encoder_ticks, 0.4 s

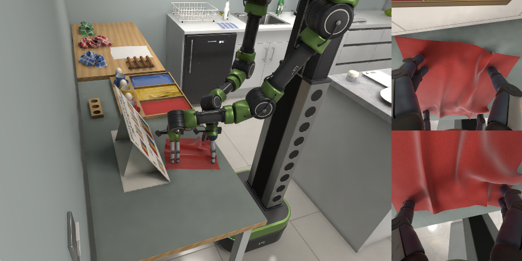R joints -37 -4 91 30 -59 129, 372 56 808, -1 -1 -100, -19 -98 1, 126, tips 0 -88 137, 12 83 141, -12 85 140. L joints -15 20 62 40 -82 87, 542 26 815, -1 1 -100, -21 -98 -1, 117, tips 0 69 145, 12 -68 146, -12 -63 147. Torso joints 726. Base. Camera 867 968 1685, -33 -73 -60, -93 36 8
1628,1999,3083,2388,1376,3513,126,0,-88,137,12,83,141,-12,85,140,1878,2270,2755,2502,1112,3036,117,0,69,145,12,-68,146,-12,-63,147,726,0,0,2048

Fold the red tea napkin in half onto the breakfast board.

1637,1993,3082,2405,1360,3474,126,0,-81,141,12,79,143,-12,80,142,1884,2265,2760,2500,1132,3058,124,0,72,145,12,-68,147,-12,-71,146,725,0,0,2048
